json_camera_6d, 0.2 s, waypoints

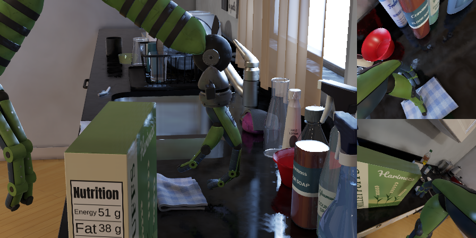R -219 66 654, 0 96 27, 78 17 -61, 118, tips 15 -28 141, 23 110 144, 6 110 144. L 40 114 1227, -53 82 22, -85 -50 -16, 55, tips 15 -6 146, 23 -76 144, 6 -76 144. Camera 1408, 0 -96 -27
{"right": {"position": [-0.219, 0.066, 0.654], "rotation": [0.630, -0.209, 0.748, 0.777, 0.172, -0.606], "gripper": 0.118, "thumb": [0.015, -0.028, 0.141], "index": [0.023, 0.110, 0.144], "middle": [0.006, 0.110, 0.144]}, "left": {"position": [0.040, 0.114, 1.227], "rotation": [0.019, 0.274, -0.962, -0.850, -0.502, -0.160], "gripper": 0.055, "thumb": [0.015, -0.006, 0.146], "index": [0.023, -0.076, 0.144], "middle": [0.006, -0.076, 0.144]}}

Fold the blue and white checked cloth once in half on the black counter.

{"right": {"position": [-0.219, 0.066, 0.654], "rotation": [0.630, -0.210, 0.748, 0.777, 0.171, -0.606], "gripper": 0.118, "thumb": [0.015, -0.028, 0.141], "index": [0.023, 0.110, 0.144], "middle": [0.006, 0.110, 0.144]}, "left": {"position": [0.027, 0.047, 1.206], "rotation": [0.127, 0.271, -0.954, -0.907, -0.358, -0.222], "gripper": 0.054, "thumb": [0.015, -0.006, 0.146], "index": [0.023, -0.076, 0.144], "middle": [0.006, -0.076, 0.144]}}
